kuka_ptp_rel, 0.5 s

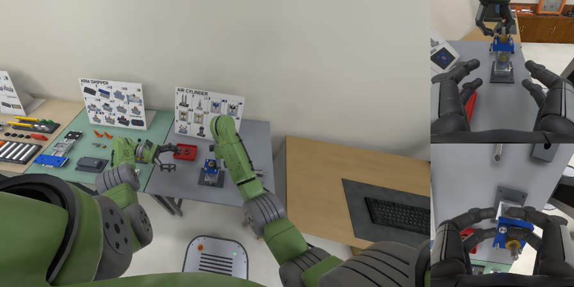R joints -30 3 53 52 127 138 -38, 488 40 151, 0 0 -100, -97 -26 0, 14, tips 18 -15 131, 18 15 130, -18 16 130, -18 -16 130. L joints 39 16 46 8 134 -165 41, 461 259 160, 0 -97 -26, -100 0 0, 72, tips 18 44 147, 18 -44 147, -18 -43 147, -18 44 146. Torso joints 809. Base. Camera 107 13 826, 58 8 -81, 14 -99 0

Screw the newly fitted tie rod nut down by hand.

R: PTP_REL {A1 -0.25, A2 1.45, A3 3.05, A4 -6.96, A5 2.82, A6 -4.23, A7 -30.77}
R: GRIP(14.9)
L: PTP_REL {A1 0.00, A2 0.09, A3 -0.13, A4 0.02, A5 -0.02, A6 0.01, A7 -0.03}
L: GRIP(71.9)
